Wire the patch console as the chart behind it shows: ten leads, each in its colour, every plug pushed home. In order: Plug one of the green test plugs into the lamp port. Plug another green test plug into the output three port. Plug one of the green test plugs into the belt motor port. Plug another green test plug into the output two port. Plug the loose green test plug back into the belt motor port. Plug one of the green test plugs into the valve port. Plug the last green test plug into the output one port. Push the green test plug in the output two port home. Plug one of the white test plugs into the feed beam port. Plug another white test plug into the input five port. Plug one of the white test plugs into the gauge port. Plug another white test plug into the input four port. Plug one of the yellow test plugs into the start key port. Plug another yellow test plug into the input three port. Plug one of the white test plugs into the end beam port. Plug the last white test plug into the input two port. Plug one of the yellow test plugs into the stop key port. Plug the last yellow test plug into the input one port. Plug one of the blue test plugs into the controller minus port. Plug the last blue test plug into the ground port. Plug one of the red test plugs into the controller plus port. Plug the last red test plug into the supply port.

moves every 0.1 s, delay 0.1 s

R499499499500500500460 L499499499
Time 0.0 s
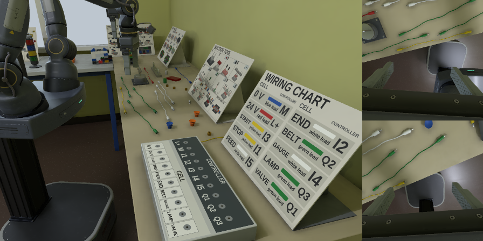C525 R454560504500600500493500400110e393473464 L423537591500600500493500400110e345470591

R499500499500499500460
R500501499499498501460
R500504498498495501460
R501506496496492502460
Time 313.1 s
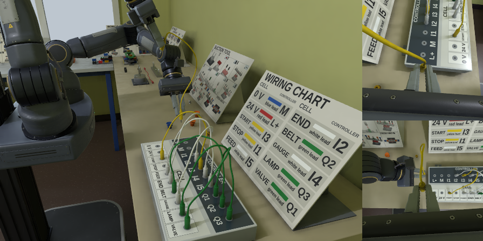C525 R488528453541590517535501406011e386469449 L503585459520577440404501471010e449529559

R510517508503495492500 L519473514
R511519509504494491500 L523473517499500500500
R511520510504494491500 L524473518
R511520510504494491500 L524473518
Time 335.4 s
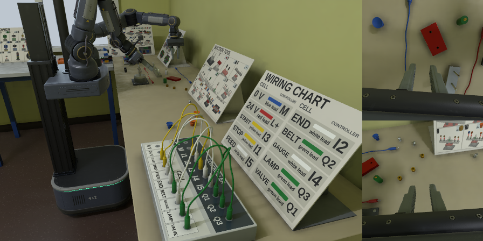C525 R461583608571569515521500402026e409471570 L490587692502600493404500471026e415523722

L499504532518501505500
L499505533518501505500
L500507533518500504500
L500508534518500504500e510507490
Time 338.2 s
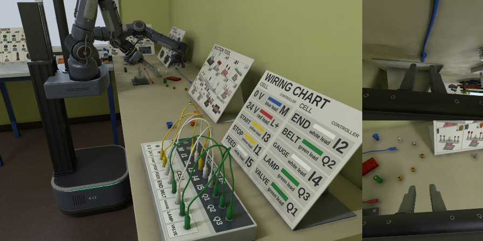C525 R461583607571569515521500402026e409470570 L489610742480565574404500473024e429541705

L499509500
L499505500
hold
hold
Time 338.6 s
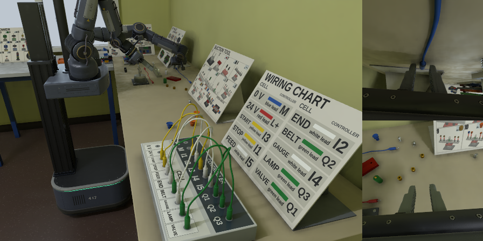C525 R461583607571569515521500402026e409470570 L489614742480564574404500473024e429544705

hold
L499499500500500500476
hold
hold
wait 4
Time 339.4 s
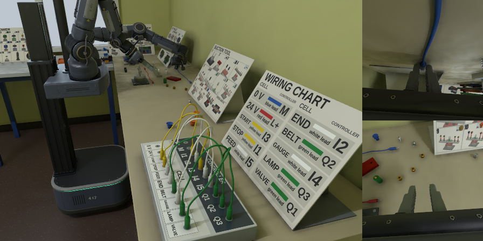C525 R461583607571569515521500402026e409470570 L489614742480564574404500473011e429544705

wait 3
L499498499
L499496499
L499493499
L499491498
L500488496499500499500
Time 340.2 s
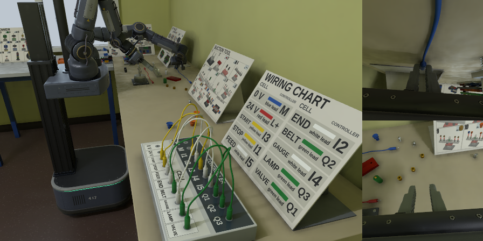C525 R461583607571569515521500402026e409470570 L489612742480564574404500473011e429543705

L500485494498499499500
L500482493497499498500
L501480491496500498500
L502477488495500497500e495483505
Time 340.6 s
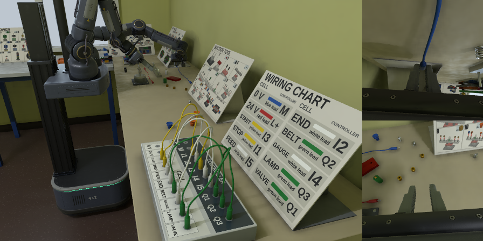C525 R461583607571569515521500402026e409470570 L489607740480566572404501473011e429539705

Re499501500 L502474486494500496500
L503471485493500495500
L503469483492500495500
L503465481490500494500
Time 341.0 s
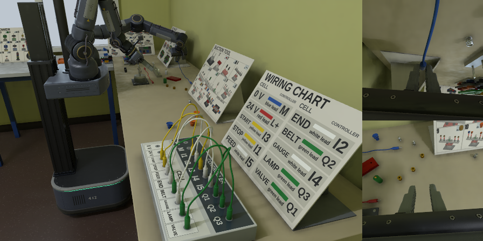C525 R461583608571569515521500402026e409471570 L491596734485574565404505473011e425528708

L503467480489500494500
L503467479489500493500
L503468476488500493500
L504467474488500492500
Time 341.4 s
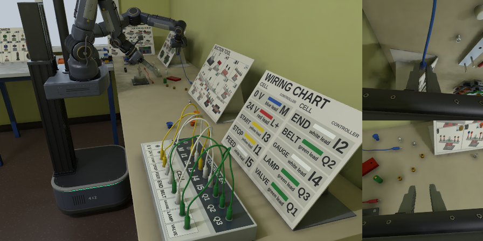C525 R461583608571569515521500402026e409471570 L493584726491583555404509472011e422520709

L505468473488500492500e492486503
L505469473488500493500
L505471473488500493500
L506471472488500492500
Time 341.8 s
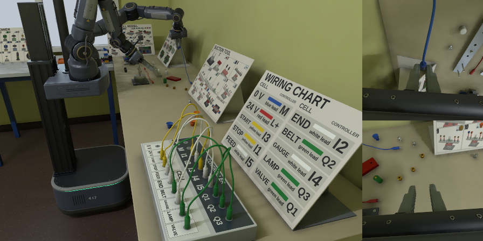C525 R461583607571569515521500402026e409471570 L495569714502593538406515470011e417512711

L506471470488500492500
L505472471488500493500
L505472471488500493500
L505475471489500493500e498496500
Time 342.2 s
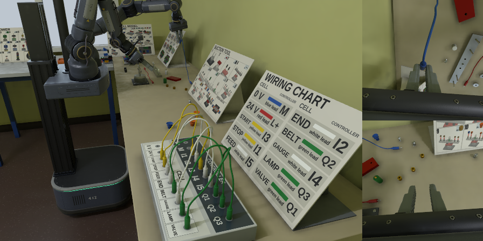C525 R461583607571569515521500402026e409471570 L498558702513597522408519467011e415507710

L506477471489500493500
L506479473490501493500
L506478473490501493500
L505480472490500494500
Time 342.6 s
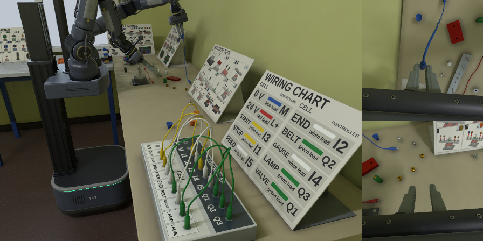C525 R461583607571569515521500402026e409470570 L501548691523597507410524464011e414505710

L505480471490500494500
L504481472491500495500
L503482474492500495500
L502481475493500495500
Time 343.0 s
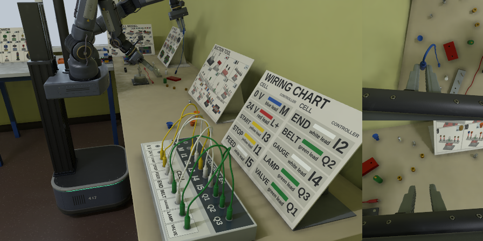C525 R461583607571569515521500402026e409470570 L503542680529596496411525461011e414504708

L501481478495501495500
L500482480496501496500
L499483480496500496500
L499482482497500496500e501498494
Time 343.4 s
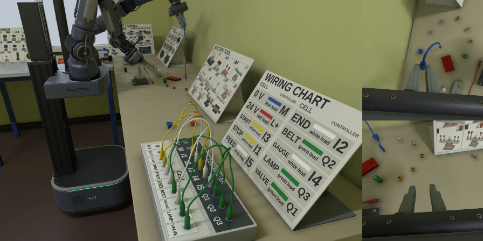C525 R461583607571569515521500402026e409470570 L504533670536592487413528460011e413501705

L498482485498500497500
L497482486499501497500
L495482486500501497500
L492482486501500497500
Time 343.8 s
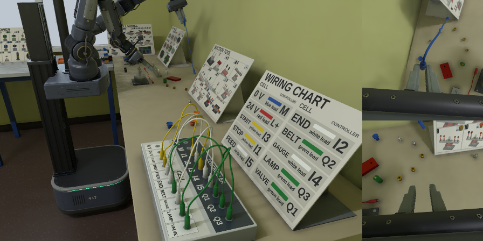C525 R461583607571569515521500402026e409471570 L504526663540590485414531459011e413499703

L490483485502500498500
L489484485502500498500
L488486484502501498500
L487486483502501498500
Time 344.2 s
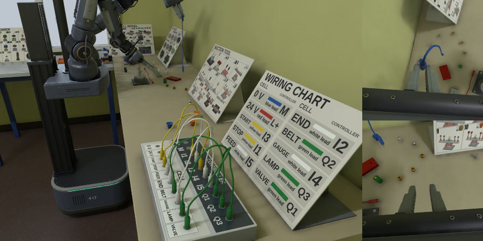C525 R461583607571569515521500402026e409471570 L500520657543589487415535460011e411495700

L487486483502500498500
L486488481503500498500
L486491480
L484491478502500498500
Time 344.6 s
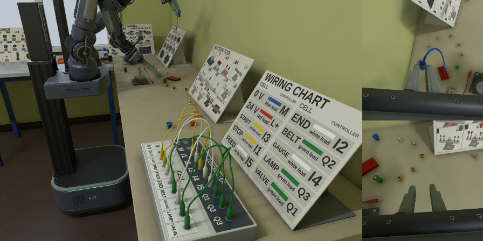C525 R461583607571569515521500402026e409471570 L495515650545589490416539462011e409491696

L483491479502500498500e497494493
L483491480503501498500
L485492481
L487492483502500499500
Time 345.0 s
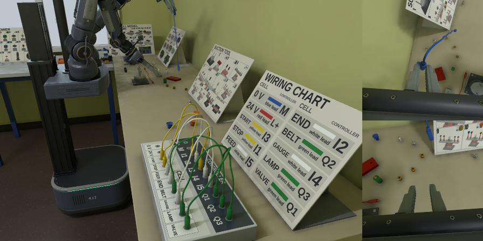C525 R461583607571569515521500402026e409471570 L490512642547588492417542464011e407489694

L488493485
L488493486501500499500
L490495488501500499500
L493496491501500499500
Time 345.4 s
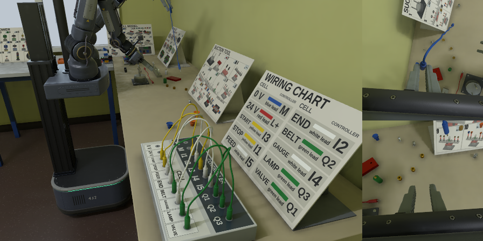C525 R461583607571569515521500402026e409471570 L485509635548587494417544465011e406486690

L495497493
L496497495
L497498497
hold
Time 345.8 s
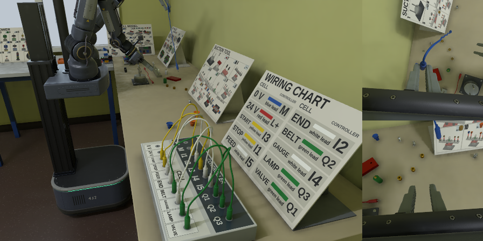C525 R461583607571569516521500402026e409471570 L483508632549587495417544465011e405486688

hold
hold
hold
L499499500501500499500
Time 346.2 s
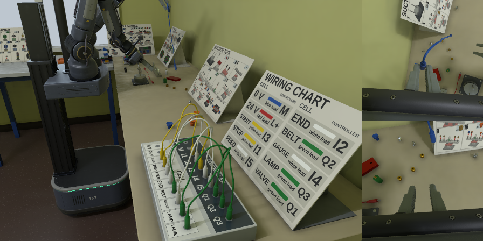C525 R461583607571569516521500402026e409471570 L483508632549587495417544465011e405486688

L498499501
hold
hold
hold
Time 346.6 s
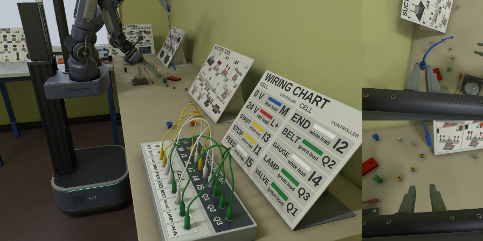C525 R461583607571569516521500402026e409471570 L483508632549587496418545465011e405485688

hold
hold
hold
hold
